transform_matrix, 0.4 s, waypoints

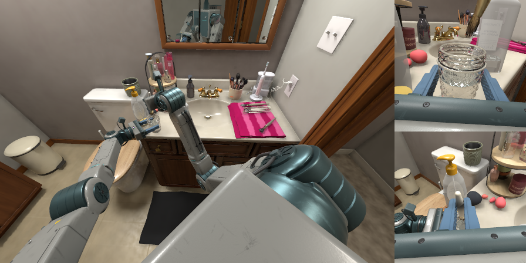R 659 -267 229, 91 0 -41, 0 -100 0, 11. L 706 -267 56, -8 -100 -3, -100 8 0, 65. Camera 115 -56 567, 52 -48 -71, -67 -74 0
right matrix: 0.409 -0.003 0.912 0.659 0.003 -1.000 -0.004 -0.267 0.912 0.004 -0.409 0.229; gripper: 0.011
left matrix: -0.007 -0.997 -0.076 0.706 -0.032 0.076 -0.997 -0.267 0.999 -0.004 -0.033 0.056; gripper: 0.065

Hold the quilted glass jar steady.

right matrix: 0.409 -0.002 0.913 0.659 0.003 -1.000 -0.004 -0.267 0.913 0.004 -0.409 0.223; gripper: 0.009
left matrix: -0.007 -0.997 -0.075 0.707 -0.039 0.075 -0.996 -0.267 0.999 -0.004 -0.039 0.057; gripper: 0.062
